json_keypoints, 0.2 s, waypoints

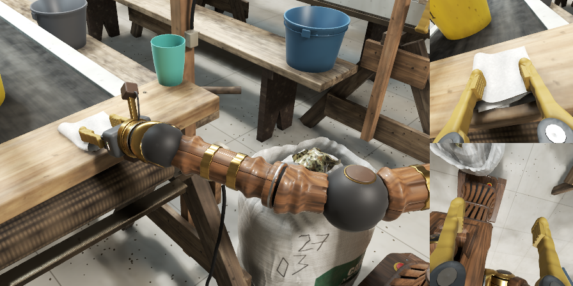R 375 -146 957, 0 0 -100, 0 -100 0, 100. L 632 669 870, 95 3 -30, 3 -100 0, 52. Camera -31 983 1344, 59 -55 -59, -68 -74 1
{"right": {"points": [375.1, -145.5, 1077.4, 375.1, -85.7, 957.3, 375.0, -205.7, 957.5]}, "left": {"points": [517.6, 665.4, 906.8, 632.9, 632.9, 870.3, 630.7, 704.8, 870.2]}}

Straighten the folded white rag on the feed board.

{"right": {"points": [375.3, -145.0, 1077.3, 375.4, -85.1, 957.3, 375.3, -205.1, 957.4]}, "left": {"points": [516.2, 665.8, 911.4, 631.4, 633.2, 874.5, 629.2, 705.2, 874.2]}}
